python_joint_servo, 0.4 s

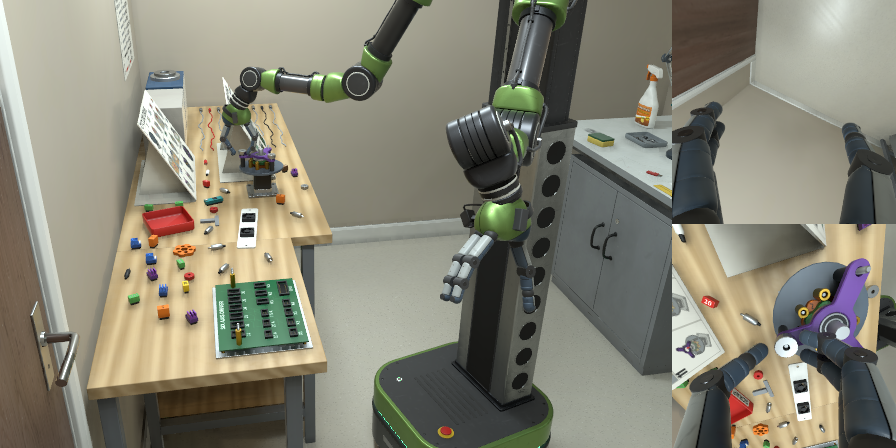R joints 45 21 71 14 -59 157, 498 -606 951, -6 3 -100, -90 42 7, 34, tips 0 -26 145, 12 25 147, -12 25 146. L joints 41 37 77 -30 -114 -46, 532 685 1139, 33 34 -88, -94 6 -33, 126, tips 0 75 145, 12 -74 147, -12 -74 147. Torso joints 797. Base. Camera 1102 1327 1654, -40 -81 -43, -90 44 1
right.servo_j([0.782, 0.372, 1.238, 0.238, -1.023, 2.734])
right.gripper.move(0.034)
right.move_thumb(0.000, -0.026, 0.145)
right.move_index(0.012, 0.025, 0.147)
right.move_middle(-0.012, 0.025, 0.146)
left.servo_j([0.716, 0.637, 1.335, -0.524, -1.986, -0.803])
left.gripper.move(0.126)
left.move_thumb(0.000, 0.075, 0.145)
left.move_index(0.012, -0.074, 0.147)
left.move_middle(-0.012, -0.074, 0.147)
torso.move(0.797)
base.move(0.000, 0.000, 0.000)

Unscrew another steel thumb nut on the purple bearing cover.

right.servo_j([0.779, 0.370, 1.239, 0.216, -1.015, 2.773])
right.gripper.move(0.029)
right.move_thumb(0.000, -0.022, 0.145)
right.move_index(0.012, 0.021, 0.147)
right.move_middle(-0.012, 0.022, 0.146)
